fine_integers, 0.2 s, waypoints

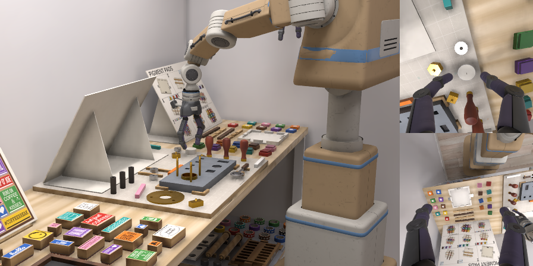R 287 -196 401, 0 0 -100, 0 100 0, 126, tips 0 -74 146, 0 74 147. L 474 143 52, 0 0 -100, -6 -100 0, 52, tips 0 35 146, 0 -34 146. Base. Camera -598 1701 540, 54 -81 -23, -83 -56 1
28666,-19646,40088,-26,-31395,-18,12610,0,-7440,14611,0,7365,14673,47379,14303,5212,31398,-945,-71,5237,0,3502,14571,0,-3395,14626,0,0,0

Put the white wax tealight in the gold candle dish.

28669,-19637,40088,-25,-31397,1,12610,0,-7436,14613,0,7360,14675,47472,14283,3914,31399,-938,-51,5243,0,3490,14553,0,-3335,14603,0,-16,-1
